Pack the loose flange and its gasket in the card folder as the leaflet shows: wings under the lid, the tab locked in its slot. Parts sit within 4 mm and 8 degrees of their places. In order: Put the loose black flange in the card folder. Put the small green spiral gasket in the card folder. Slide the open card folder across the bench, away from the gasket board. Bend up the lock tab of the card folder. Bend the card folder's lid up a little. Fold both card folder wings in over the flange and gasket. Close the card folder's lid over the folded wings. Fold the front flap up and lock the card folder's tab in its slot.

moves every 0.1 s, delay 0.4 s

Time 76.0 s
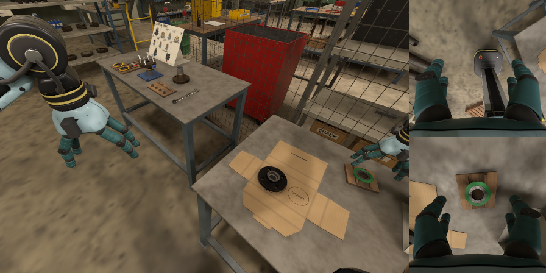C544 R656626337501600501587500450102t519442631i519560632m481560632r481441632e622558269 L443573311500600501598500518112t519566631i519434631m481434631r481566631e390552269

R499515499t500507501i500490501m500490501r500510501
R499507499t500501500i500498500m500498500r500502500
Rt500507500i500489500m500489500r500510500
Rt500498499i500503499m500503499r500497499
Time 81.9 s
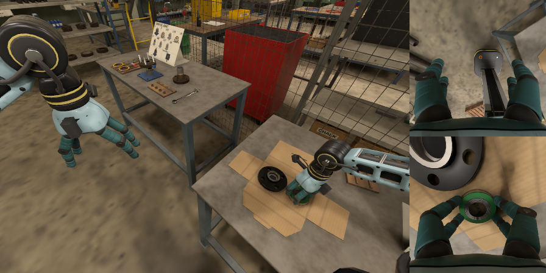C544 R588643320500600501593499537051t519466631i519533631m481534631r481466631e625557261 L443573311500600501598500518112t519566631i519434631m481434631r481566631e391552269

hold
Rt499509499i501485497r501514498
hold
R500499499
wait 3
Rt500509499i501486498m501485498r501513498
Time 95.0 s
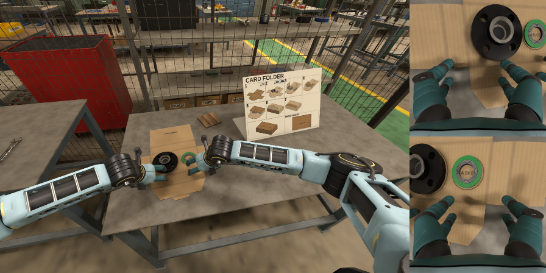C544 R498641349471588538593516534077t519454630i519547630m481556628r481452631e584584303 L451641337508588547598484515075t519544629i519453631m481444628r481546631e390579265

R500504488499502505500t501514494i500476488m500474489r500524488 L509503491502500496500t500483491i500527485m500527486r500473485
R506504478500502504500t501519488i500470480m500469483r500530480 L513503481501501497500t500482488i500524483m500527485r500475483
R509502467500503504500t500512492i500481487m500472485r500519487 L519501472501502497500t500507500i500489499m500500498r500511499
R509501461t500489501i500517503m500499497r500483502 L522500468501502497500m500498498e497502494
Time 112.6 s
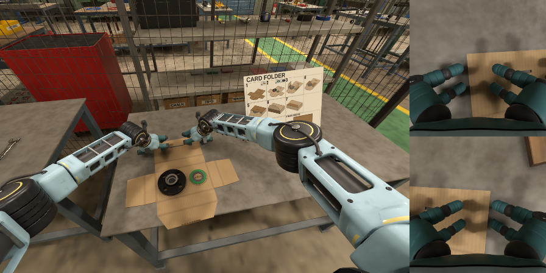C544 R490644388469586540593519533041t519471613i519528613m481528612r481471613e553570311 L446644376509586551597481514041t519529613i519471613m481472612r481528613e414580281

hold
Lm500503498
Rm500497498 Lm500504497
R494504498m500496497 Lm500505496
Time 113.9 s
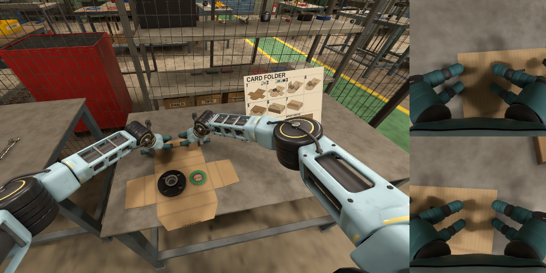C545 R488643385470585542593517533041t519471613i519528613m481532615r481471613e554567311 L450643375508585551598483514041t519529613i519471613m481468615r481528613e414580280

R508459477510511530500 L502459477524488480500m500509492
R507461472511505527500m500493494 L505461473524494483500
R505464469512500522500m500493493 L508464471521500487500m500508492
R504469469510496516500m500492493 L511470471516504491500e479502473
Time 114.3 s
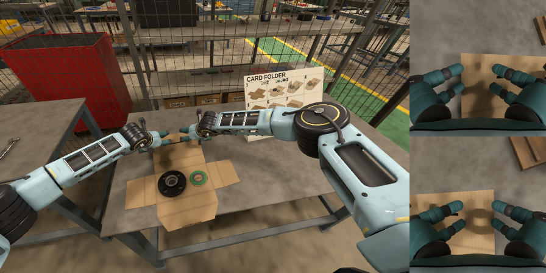C544 R490633384465576555594525524041t519471613i519528613m481531614r481471613e564558312 L450633373507576564594474521041t519529613i519471613m481469614r481528613e406579275

R504476472507495512500 L510476472511505493500
R510484480 L500484477
R519492488500497504500e525504486 L488492478502503497500
R534505482493495493500e526482487 L478504467490505503500
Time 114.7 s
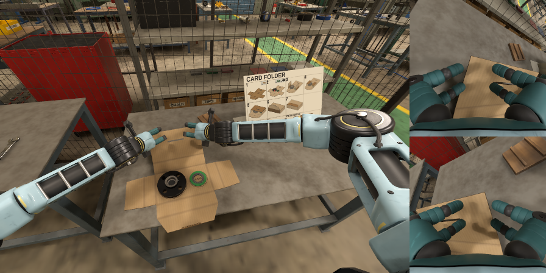C544 R493621378453558566586547521041t519471613i519528613m481530614r481471613e582561308 L449622366512557581586453521041t519529613i519471613m481471613r481528613e395582264

R550516471485493482500m500499500 L470515451477507509500m500499501
R559523460478490473500m500504504 L469523438468510513500m500495506
R562526456475489469500m500506505e515456489 L468527432463512515500m500494506
R560528457474489468500e510470491 L470530434462512515500
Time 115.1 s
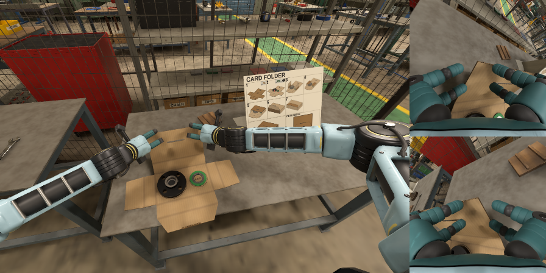C544 R496616371445549567580553528041t519471613i519528613m481525609r481471613e592564304 L450616359519549585584447512041t519529613i519471613m481476608r481528613e389581257

R553531462475489470500e505484495 L472532441464512514500
R542538471480491479500e500500500 L477537455473509510500
R531542481e500513501 L482540469
R519534490494498494500e502516500 L489532481
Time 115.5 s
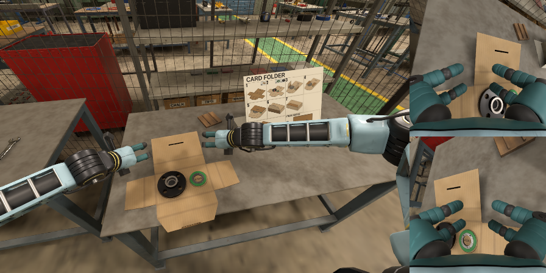C544 R512622362453571552588538527041t519471613i519528613m481526611r481471613e599552300 L440622343518571568591461517041t519529613i519471613m481473611r481528613e381572250

hold
R505507497 L498507495498500501500
hold
hold
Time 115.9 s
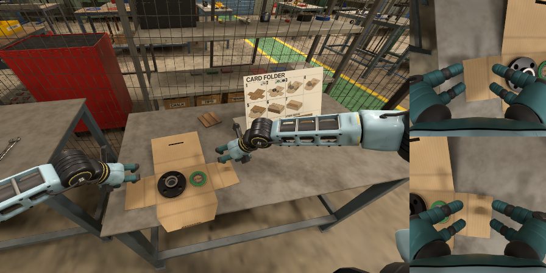C544 R527633352470590531593521529041t519471613i519528613m481528613r481471613e601550298 L432633327513590541596478517041t519529613i519471613m481472613r481528613e379569246

R500500499
hold
hold
hold
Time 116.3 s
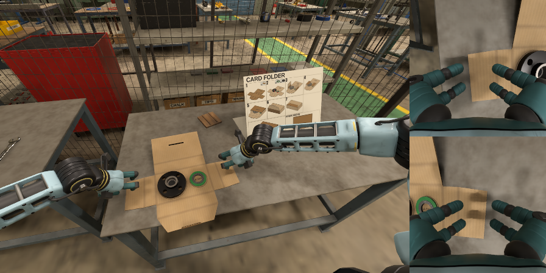C544 R529638351472591529594520529041t519471613i519528613m481528613r481471613e601553298 L430638325513591538596480517041t519529613i519471613m481472613r481528613e379570246

R499500500
hold
hold
hold
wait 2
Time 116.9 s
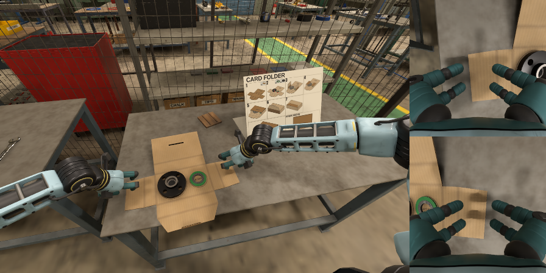C544 R529639351472591529594520529041t519471613i519528613m481528613r481471613e601553298 L430638325512592538597480517041t519529613i519471613m481472613r481528613e379570246

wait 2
R501506499500499500500 L500508499
R500513499 L500515499
R500519498 L500521499
R498519498 L501521500
R495514497 L505515500501500500500
R491507497 L508507501
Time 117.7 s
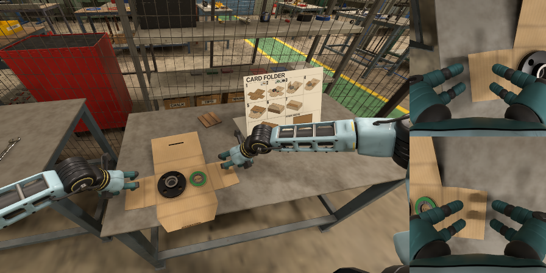C544 R529640351472591529593519530041t519471613i519528613m481528613r481471613e601553299 L430639325512592538597480517041t519529613i519471613m481472613r481528613e379570246

R487501495 L513501501
R485500495m500501501 L515500502
R487496496 L513496502m500498502
R492491498m500502502 L509492502
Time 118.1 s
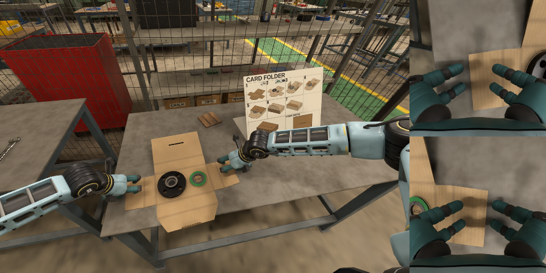C544 R528645350472592529593519530041t519471613i519528613m481528612r481471613e599556300 L430645325512592538597480517041t519529613i519471613m481472612r481528613e380573247

R494486498 L507486501
R494480499 L507482502
R492476498m500497498 L509477502m500503498
R488473496m500496497 L512474503500500500500m500504497
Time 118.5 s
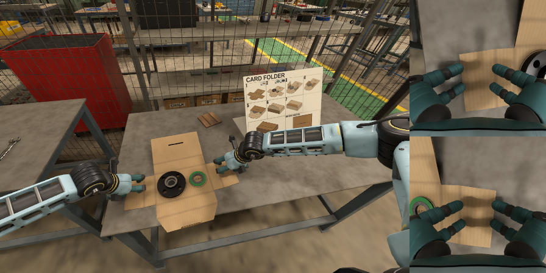C544 R525645350472592529593519530041t519471613i519528613m481529613r481471613e597556301 L434644326512592538597480517041t519529613i519471613m481471613r481528613e381574249

R483474495500500499500m500495496e491485505 L517474504500499501500m500505496
R478476494501501497500m500493495e484485509 L522476506499499503500m500506495
R473481493502503494500m500492494 L527480507499498505500m500508494
R471487493502504492500m500492494 L529485508498497508500m500508494e519499534
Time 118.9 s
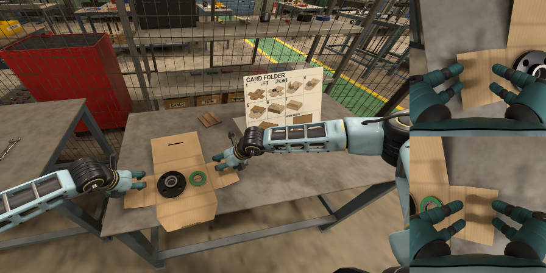C544 R523639349472592529593519530041t519471613i519528613m481533616r481471613e598554301 L435639326512592538597481517041t519529613i519471613m481467616r481528613e382573250

R470494492502504492500m500494495 L531492509498496508500m500507494
R471497492502504493500 L530496508499496508500
R479497494502503495500 L522497506
R490494496501502498500m500501501 L511494502m500499501
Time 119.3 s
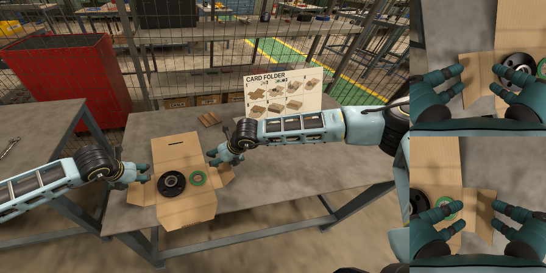C544 R518631348477593530595514529041t519471613i519528613m481529613r481471613e595549303 L441631328507593537597486518041t519529613i519471613m481470614r481528613e383571255

R506488500500499503500m500502502 L495487497501500497500m500497503
R518483503499498508500m500503503 L485482493502502492500m500496504
R519485503499497508500m500503503 L484484493
L490490495502502495500
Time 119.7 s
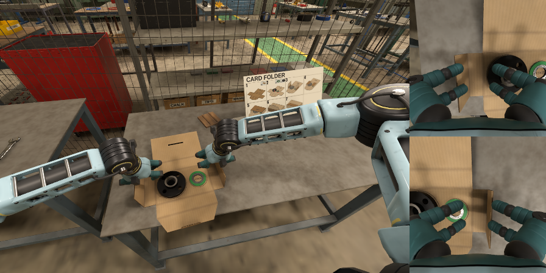C544 R510630346486594532596505526041t519471613i519528613m481525609r481471613e584547307 L449629330498594535597494522041t519529613i519471613m481476609r481528613e390572265

hold
R502499501
hold
hold
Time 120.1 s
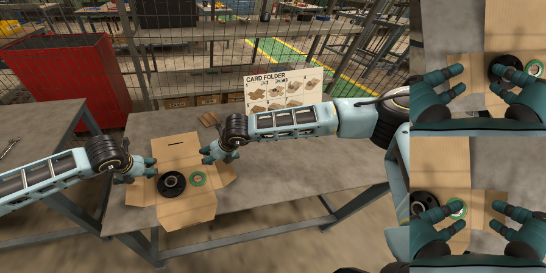C544 R514625347479593531595512528041t519471613i519528613m481528612r481471613e590546305 L445625329504593537597488520041t519529613i519471613m481472612r481528613e387570261

hold
hold
hold
R509499490488498508500t500492506i500510507m500509507r500491507 L489501501493502488500t500508506i500491507m500490507r500510507
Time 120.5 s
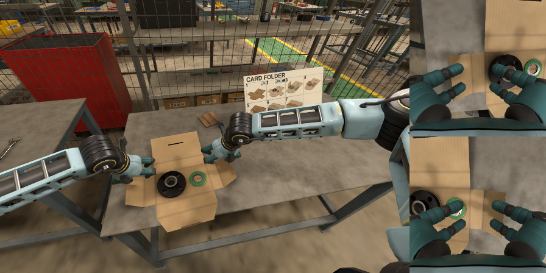C544 R514625347478593531595513529041t519471613i519528613m481528613r481471613e592546304 L445625329506593537597486519041t519529613i519471613m481472613r481528613e386570259

R518498482476496516500t500484516i500517518m500517518r500483518 L479502502486503477500t500516516i500481518m500481518r500519517
R525498476466495523500t500470517i500531517m500531517r500469517 L471502504482504466500t500519516i500478516m500477517r500523516
R525499476465494525500t500471510i500529510m500530510r500471510 L472504505481504464500i500484510
R517510481473496520500i500520503m500520503 L480514506486503474500t500509503
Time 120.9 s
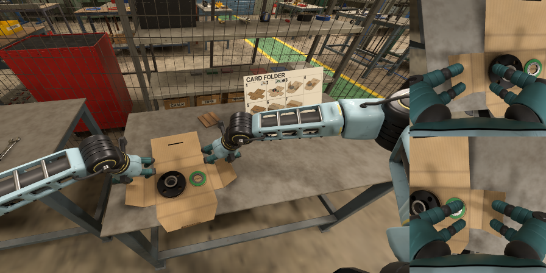C544 R514625347478593531595513529042t519471613i519529613m481529613r481471613e592546304 L445625329506593537597486519042t519529613i519471613m481471613r481529614e386570259

R507522486483497513500r500491500 L491526505490501488500
R495530490 L505534505494500499500
R485530490497499501500 L517533505496500505500
R475522490 L529524507t500500501
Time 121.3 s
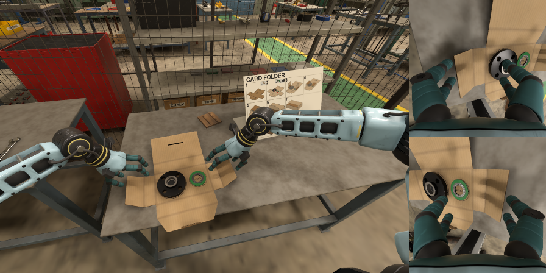C544 R521625340458591499588541524107t519437631i519560631m481561631r481440631e601551298 L437626330536591518589460521085t518549630i519448631m481448631r481552630e383570254

R469512490 L536512508
R467505490 L537504508
R468499490 L533499507501500501500
R477493492 L523493505m500501500
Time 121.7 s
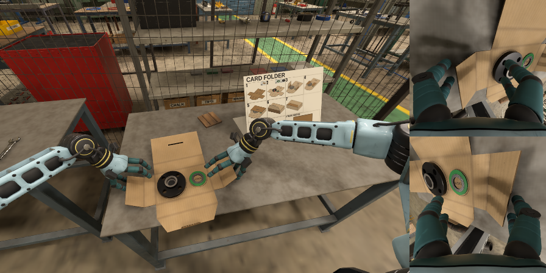C544 R519633336451587488584550521112t519434631i519566631m481566631r481434631e602557298 L439636331540591511588458523090t518553631i519447631m481446631r481553631e386574257

R485486495e493492505 L514487503
R490480497500501501500 L509481502501500497500e501495504
R489476496499500502500 L510476502502500494500e498493501
R484474495499500503500i500498501 L514473503503500490500i500504500m500504500
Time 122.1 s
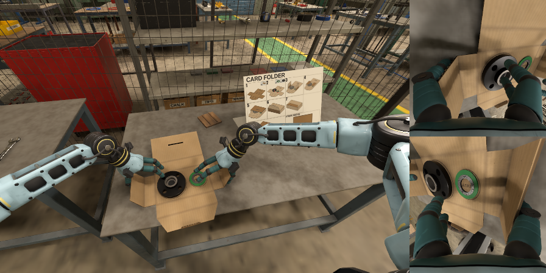C544 R510635334452587488584549521112t519434631i519566631m481566631r481434631e596558302 L449638334538592511589460523090t518553631i519446631m481446631r481553631e391576264

R480475493499500503500i500497501m500497501 L518472504504500487500
R476478493499500504500i500496502m500496501 L520476505504500486500i500505501m500506501
R476484492 L521481505504500487500i500505501
R479489493501500503500i500495502m500495502 L518487504503500489500i500505501m500506501
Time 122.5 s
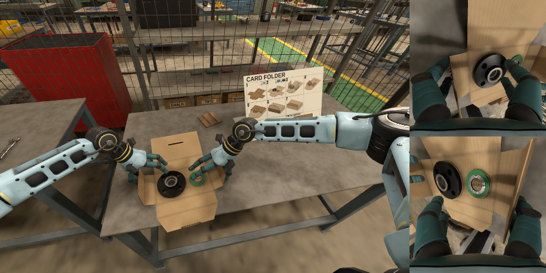C544 R506630333451587488584550521112t519434631i519569630m481569630r481434631e594555303 L453632335541591511588458523093t518553631i519444631m481444631r481553631e392575265

R484493493503500502500 L514492503502500491500i500505501
R490496495503500502500 L509495501
Ri500496501
hold
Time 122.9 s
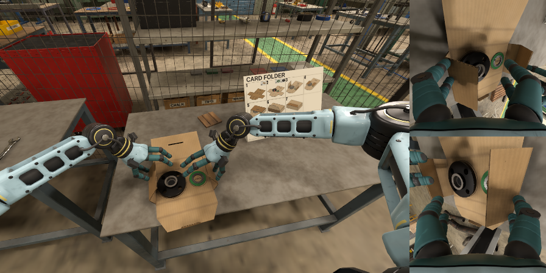C544 R499623331449585488583553520112t519434631i519568631m481567630r481434631e592553305 L459625337552584515581446521091t518553631i519446631m481446631r481553631e391574265

Li500502500m500501500
Ri500499501 Li500501500
Lm500500501
R502499499i500500501 L499500499
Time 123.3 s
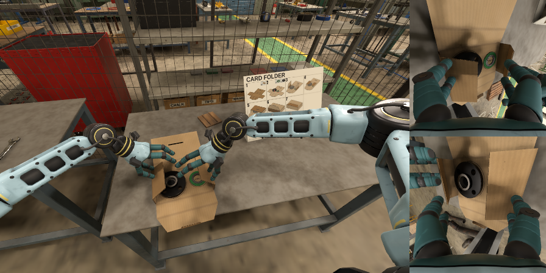C544 R496622330448585490582553522112t519434631i519564632m481566631r481434631e590552305 L462624337557580516578441521088t518553631i519449631m481449631r481553631e392575265

R512500502499500500500i500501500 L489500496i500500501m500499500
R521498505500500500500 L480498494m500499500
R515488500506500500500i500501499m500499501 L485487495501500498500i500499500m500498500
R500478493515500499500 L499477498501500497500
R481483486523502495500m500499500 L516479503502500495500i500499499
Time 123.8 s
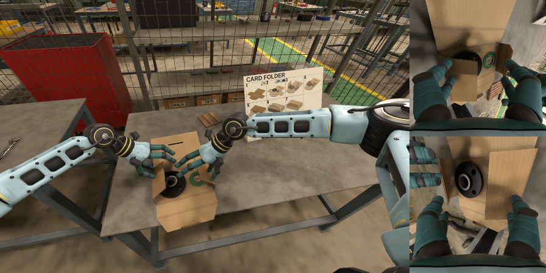C544 R496622330447584490582554522112t519434631i519564632m481565631r481434631e590552305 L462623337558580516578440520088t518553631i519449631m481449632r481553631e392575265

R467497481527503491500m500499500 L528489506502500495500
R462514480530506485500i500501500 L530503508502500495500
R462525483532508481500 L528512508501500495500m500501499
R467531489531512477500 L522517505501500495500
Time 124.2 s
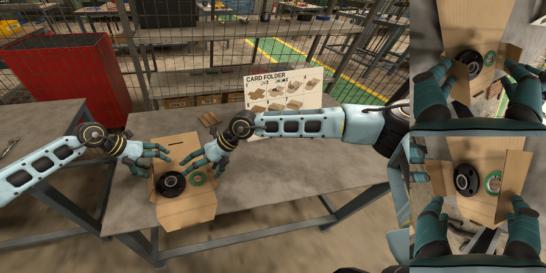C544 R499618330448585497582551526112t519434631i519565632m481566632r481434631e594551303 L458620336559579516576439520089t518553631i519447631m481447632r481553631e389574262

R473531494528514475500 L516517503
R481522498521512481500 L509512501
L502505500
R496505499 L488492500
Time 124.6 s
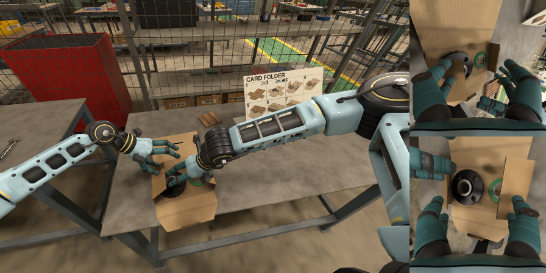C544 R489623325465590527591526533112t519434631i519566631m481566631r481434631e581542308 L467620339563576517573435519090t518553631i519447631m481446631r481553631e393576266

L474480503501499501500i500498500
L460477512503496504500
L452480521505492508500i500499500
L448484529507489512500
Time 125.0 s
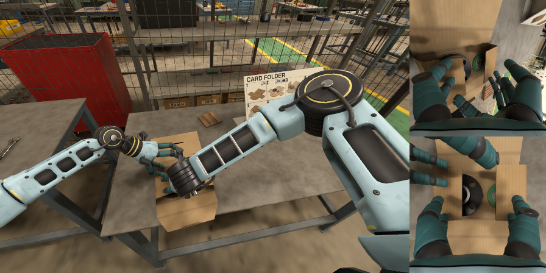C544 R484630325487587548597501525112t519434631i519566631m481566631r481434631e557543312 L470624340565574518572433519088t518553631i519449631m481448631r481553631e396579267

L449488531508488513500
L462491523506490510500
L478495513
Rm500497501 L491497505502497503500
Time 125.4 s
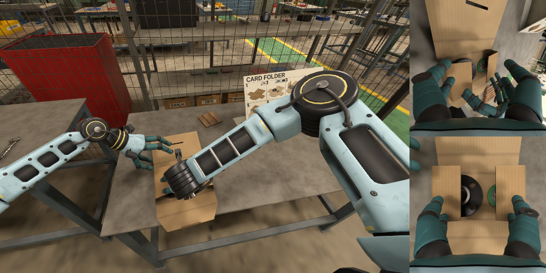C544 R483630325487586549597500524112t519434631i519566631m481566631r481433631e554543312 L458617344560576523574436520090t518553631i519447631m481448631r481553631e392575265

hold
Rr500501500
hold
hold
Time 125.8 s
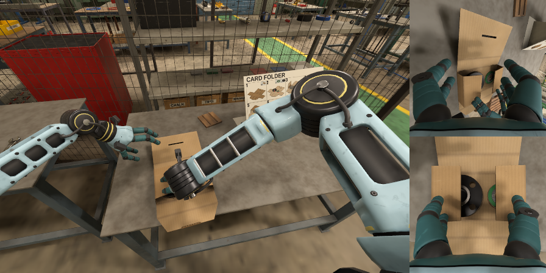C544 R483630325487586549597500524112t519434631i519566631m481566631r481433631e555543312 L446615351550580533578442524090t518553631i519447631m481448631r481553631e390572264

Rm500498501
hold
Rr500501501
hold
Rr500502501
hold
Rm500499501
hold
L500502503501499500500t500495499i500506500m500508500r500494500
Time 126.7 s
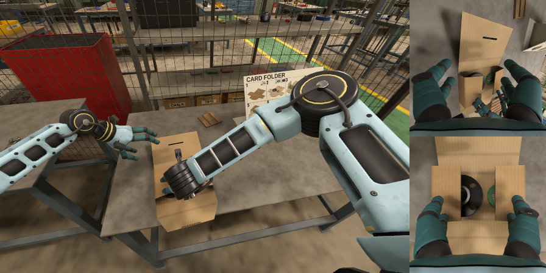C544 R483630325487586549597500524112t519434631i519566631m481566631r481434631e554543312 L446615352549580534578442524090t518553631i519447631m481448631r481553631e390572264

L492511523505495501500t500489497i500512494m500514491r500488495
Rm500498500 L484522545510490501500t500489493i500512492m500514489r500488493
L480531560515487501500t500484485i500518484m500517484r500484485
L480537563517486501500t500489493i500509498m500505500r500490497
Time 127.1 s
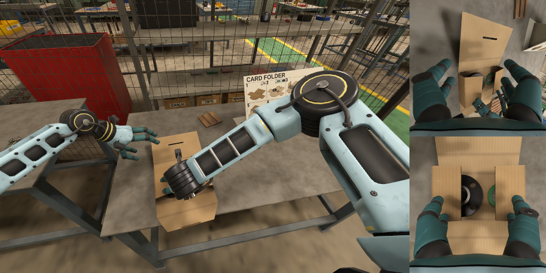C544 R483630325487586549597500524112t519434631i519566631m481566632r481434631e555543312 L446615352549580534578442524090t518553631i519447631m481448631r481553631e390572264

L486542556517488501500t500490498i500516497m500514498r500483496
Rr500501500 L493545547516491501500t500496494i500503494m500504494r500496494
L502541535513494501500t500499494i500500494m500500494r500500494
L511533526510496501500t500500494i500498494m500498495r500503495
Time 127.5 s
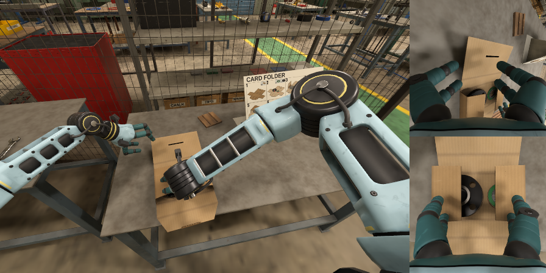C544 R483630325487586549597500524112t519434631i519566631m481566631r481434631e554543312 L441622365545576546576440525054t518535621i519465621m481467618r481536622e394574268

Rr500500501 L523520518t500498498i500503498m500504497r500498498
L531507513t500490496i500515494m500515493r500485494
L530487506501500498500t500498499i500503499m500503499r500497499
Rm500499500 L523468499499501494500t500503500i500497499m500495500r500503498
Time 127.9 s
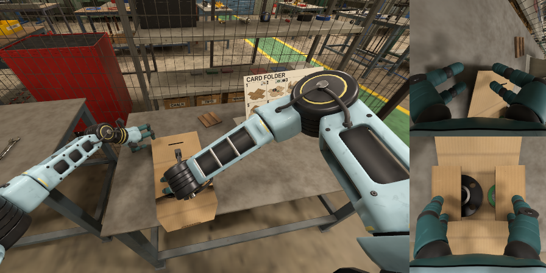C544 R483630325487586549597500524112t519434631i519566631m481566631r481434631e555543312 L439635380541569560574436522043t519530615i519470616m481471615r481530617e404581274

Rr500501500 L515455490495501490500i500493500m500492502
L509449483492499487500
Rm500500501 L507448475488496486500m500497501
L507449468485494486500
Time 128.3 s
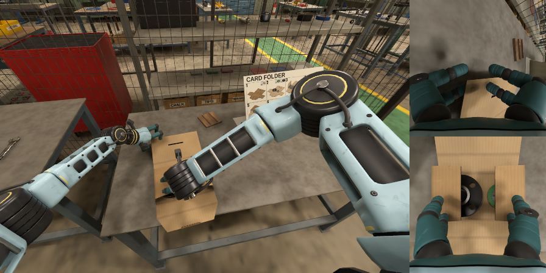C544 R483630325487586549597501524112t519434631i519566631m481565631r481434632e554543312 L447637384541566563573435521031t519525612i519477613m481478612r481523614e411584277

Rr500501500 L509455461483494488500m500499500
L510461456484495490500
L512468451486497493500m500500499e473483481
L513474447489499496500
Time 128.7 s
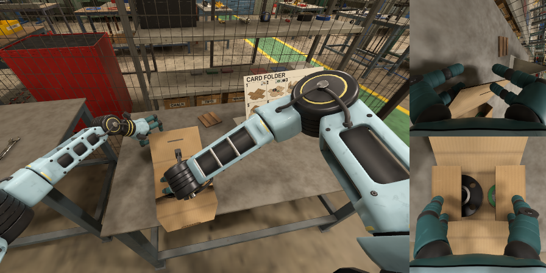C544 R483630325487586549597501524112t519434631i519566631m481566631r481434631e555543312 L451622379548565558563428528041t519529613i519472613m481471613r481529613e405579275

L515482444m500501499
L516491443495500499500
L515499446496499501500m500500499
Rm500499500 L513508450495497503500
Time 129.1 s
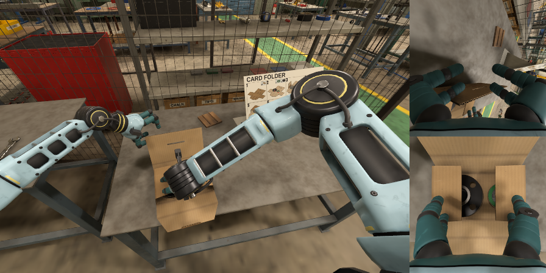C544 R483630325487586549597500524112t519434631i519566631m481566631r481434631e555543312 L454610366552569551554428543041t519529613i519471613m481470614r481529613e396574270

L512517457493493506500m500500499
R502500498 L511522463491491507500
R505493487m500498500r500500499 L508519473492491506500
R509485474r500500499 L506515482494493505500
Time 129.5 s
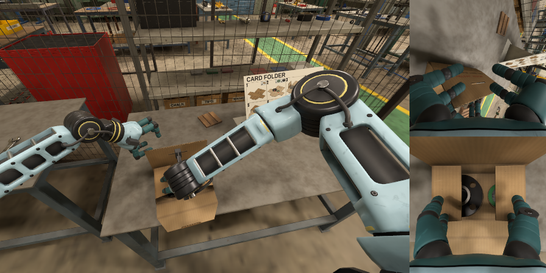C544 R483630325487586549597500524112t519434631i519566631m481566631r481434631e555543312 L458607349551571548553430547041t519529613i519471613m481471613r481529613e388571262

R513480456r500499500 L504516487494492505500
R516480446m500501500e499485497 L504522487493489506500m500498501
R518485447 L504528488494486508500
R519491456 L503532490496485508500
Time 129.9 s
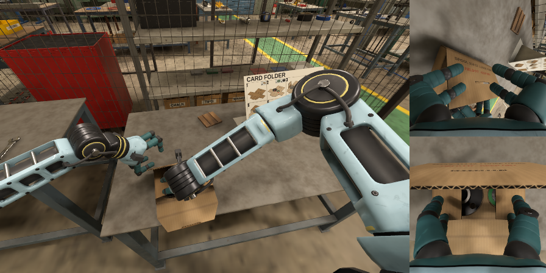C544 R484629323487586549597500524112t519434631i519566631m481565631r481435631e555543312 L460613338542578547553437557041t519529613i519471613m481472612r481529613e386571258

R518497467 L502534493498485508500m500498501
R517501475 L501533496500486507500
R514505480499502500500 L500532499502487506500m500497501
R511509483499506503500 L499528501502489505500m500497502
